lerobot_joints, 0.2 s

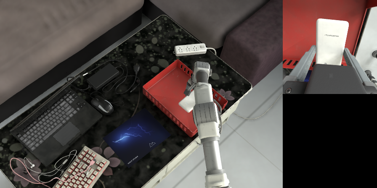R joints 33 66 -18 59 19 59 38, 499 -424 113, -1 1 -100, -100 -2 1, 67. Torso joints 24. Camera -25 504 1831, 35 -38 -86, -69 -73 4
{"j1.pos": 32.9, "j2.pos": 65.6, "j3.pos": -18.2, "j4.pos": 58.9, "j5.pos": 19.3, "j6.pos": 58.9, "j7.pos": 37.9, "grip.pos": 84, "t1.pos": 24.2}

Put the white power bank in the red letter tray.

{"j1.pos": 34.9, "j2.pos": 72.7, "j3.pos": -17.7, "j4.pos": 51.5, "j5.pos": 20.1, "j6.pos": 58.3, "j7.pos": 38.7, "grip.pos": 72, "t1.pos": 24.3}
